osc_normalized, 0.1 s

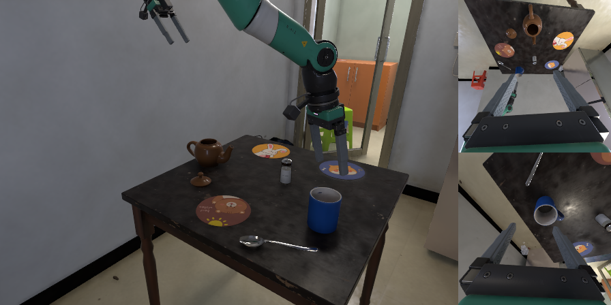R 152 -416 948, 11 -21 -97, 73 68 -6, 80. L 415 154 1196, -3 -57 -82, 100 -5 0, 80. Base. Camera -527 -472 1245, 84 39 -39, 42 -91 0

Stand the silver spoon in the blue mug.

[-0.090, 0.061, 0.033, -0.025, -0.033, -0.109, -1.00, 0.000, 0.000, 0.000, 0.000, 0.000, 0.000, -1.00, 0.000, 0.000, 0.000]
